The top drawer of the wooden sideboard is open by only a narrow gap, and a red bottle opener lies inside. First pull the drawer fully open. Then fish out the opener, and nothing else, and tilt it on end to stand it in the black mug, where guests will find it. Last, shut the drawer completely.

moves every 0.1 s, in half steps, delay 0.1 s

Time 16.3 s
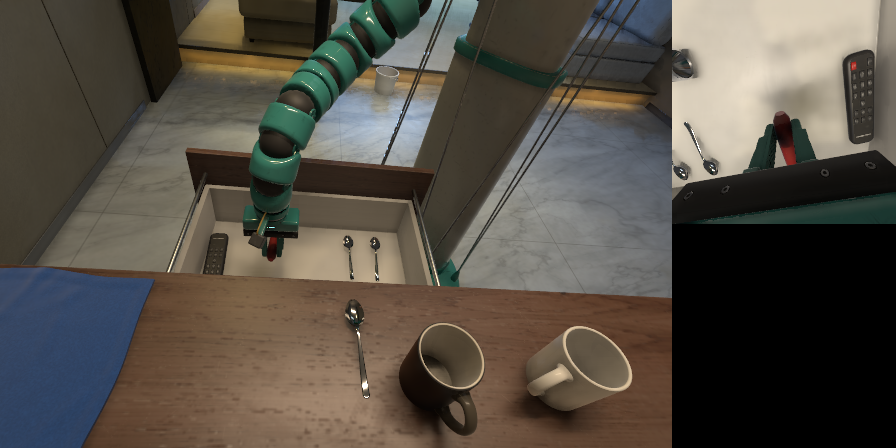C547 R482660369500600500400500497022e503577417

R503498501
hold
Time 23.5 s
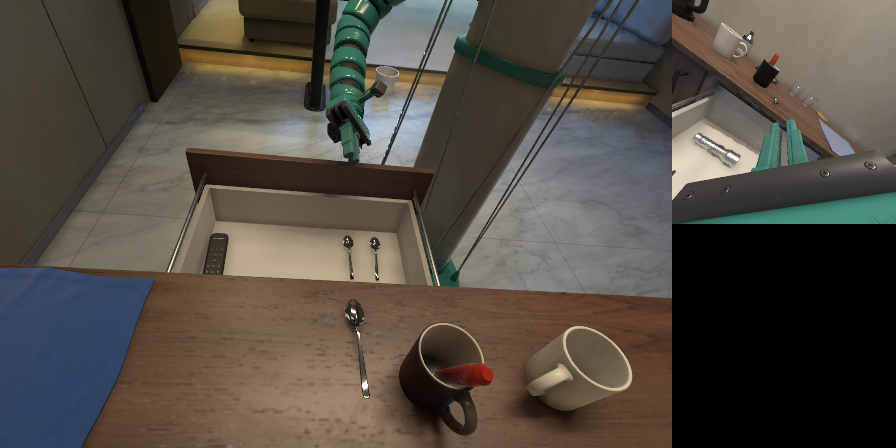C547 R518598383501507400440420493009e522577497

R474538603495502534491
R476542599499500533500
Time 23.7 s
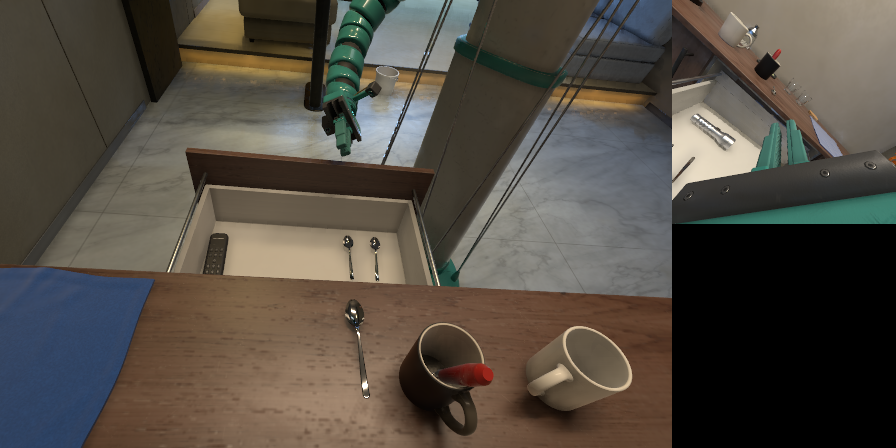C547 R515601394500505400451413495000e526575506

R474552596502498534500
R475562590504498533500
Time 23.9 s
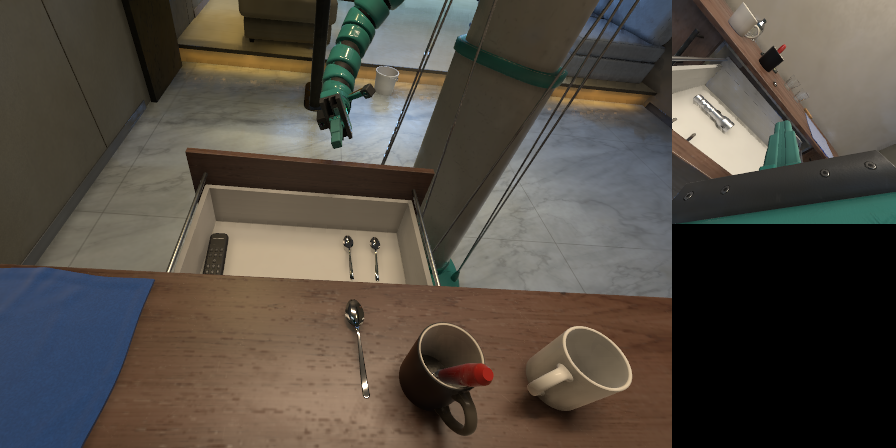C547 R512606405499506400462408495000e529574512

R471572583505498532500e500520535
R469582568508496533500
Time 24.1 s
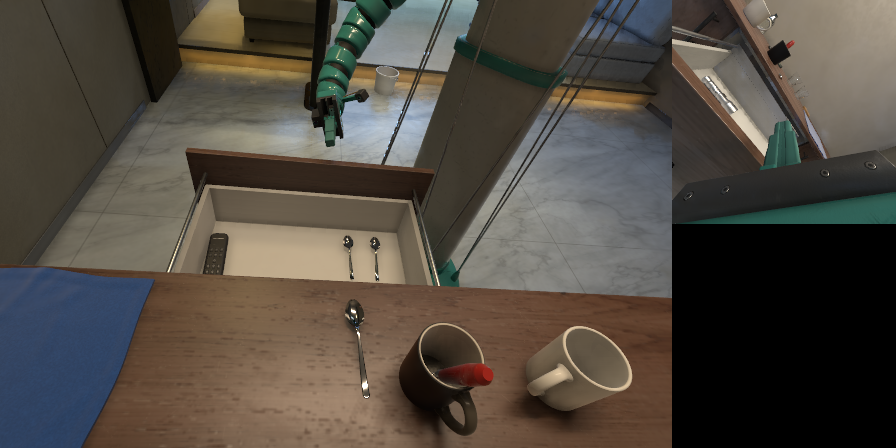C547 R509613414499507400473404493000e531575517

R468592552511494533500
R473596528512494530500
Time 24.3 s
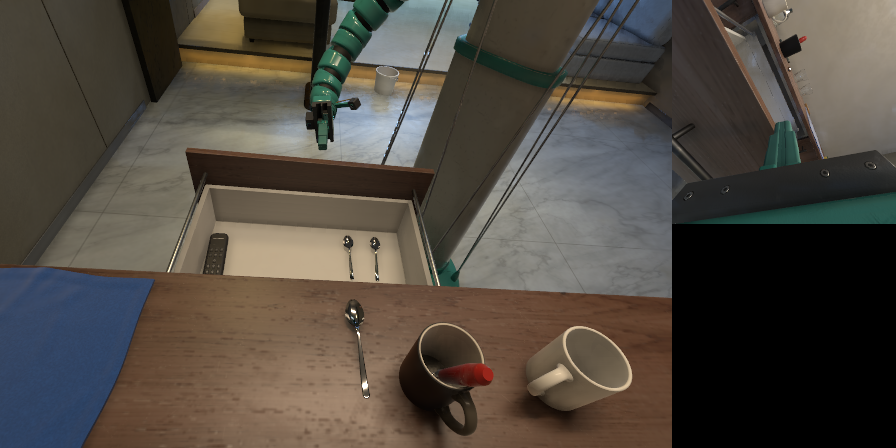C547 R505622421500510401484402490000e530578519

R477592505513494525500
R486560478509496515500
